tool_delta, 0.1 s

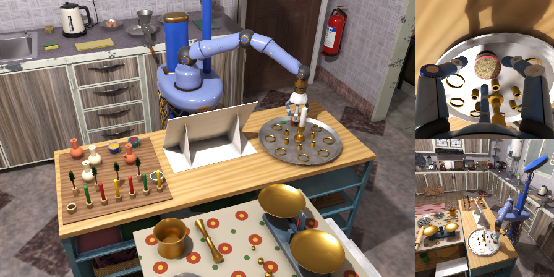R 466 1122 1730, 0 100 0, 69 0 -72, 71, tips 0 -43 146, 37 22 147, -38 22 146. Base. Camera 1176, 0 59 81, 100 0 0

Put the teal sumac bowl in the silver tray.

R475480478500500498501t500499500i500500500m500500500 B500500500
